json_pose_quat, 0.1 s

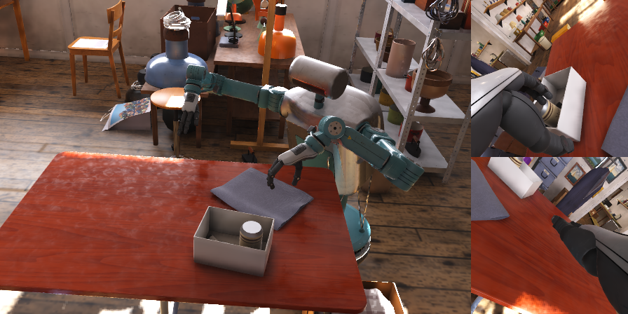R 641 -290 882, 12 8 -99, 81 57 14, 28, tips 55 104 74, 27 143 97, 4 150 106. L 681 230 928, 18 -4 -98, -93 31 -18, 70, tips 15 -4 124, 21 -90 125, 4 -89 125. Camera 1559 921 1684, -59 -61 -52, -74 67 5
{"right": {"position": [0.641, -0.290, 0.882], "rotation": [0.034, 0.461, 0.884, 0.062], "gripper": 0.028, "thumb": [0.055, 0.104, 0.074], "index": [0.027, 0.143, 0.097], "middle": [0.004, 0.150, 0.106]}, "left": {"position": [0.681, 0.230, 0.928], "rotation": [0.059, -0.585, 0.806, -0.070], "gripper": 0.070, "thumb": [0.015, -0.004, 0.124], "index": [0.021, -0.090, 0.125], "middle": [0.004, -0.089, 0.125]}}

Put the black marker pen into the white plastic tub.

{"right": {"rotation": [0.034, 0.462, 0.884, 0.062], "thumb": [0.056, 0.103, 0.074], "index": [0.026, 0.143, 0.097], "middle": [0.004, 0.153, 0.102]}, "left": {"position": [0.637, 0.245, 0.932], "rotation": [0.043, -0.565, 0.822, -0.061], "thumb": [0.015, -0.005, 0.124], "middle": [0.004, -0.090, 0.125]}}
